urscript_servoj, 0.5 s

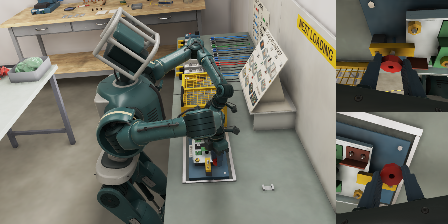R joints 113 20 -124 114 -79 59 -127, 370 -62 81, 0 0 -100, 52 -85 0, 33. L joints 104 45 -120 112 112 -86 46, 323 217 83, -44 12 -89, -25 -97 0, 32. Torso joints 382. Base. Camera 381 -1114 986, -15 84 -52, 99 11 -11
servoj([1.9697, 0.3455, -2.1622, 1.9966, -1.3750, 1.0225, -2.2085]) # right
rq_move(180) # right
servoj([1.8100, 0.7793, -2.0967, 1.9596, 1.9541, -1.5017, 0.7966]) # left
rq_move(180) # left
set_torso([0.382])
set_base([0.000, 0.000, 0.0000])

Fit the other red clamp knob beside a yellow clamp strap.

servoj([2.0040, 0.3431, -2.1075, 2.0536, -1.3441, 1.0608, -2.4932]) # right
rq_move(252) # right
servoj([1.8134, 0.7778, -2.0931, 1.9612, 1.9585, -1.5045, 0.7995]) # left
rq_move(255) # left
set_torso([0.377])
